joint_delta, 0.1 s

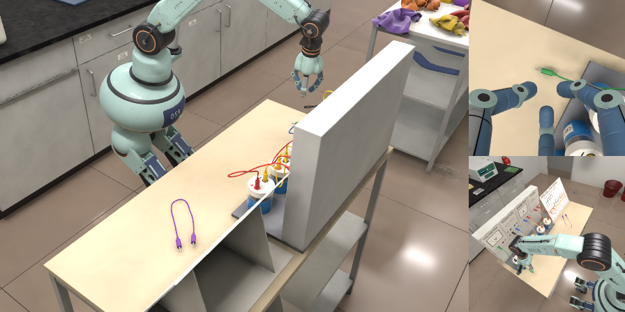R joints -5 27 80 8 66 18, 528 79 149, -7 13 -99, 95 -29 -10, 27, tips 0 -21 146, 19 11 146, -19 10 147. Torso joints 205. Base. Camera 994 -1332 984, -36 70 -61, 88 48 2

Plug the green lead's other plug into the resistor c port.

R488539453467554463499i499500501m500500500 B500500500
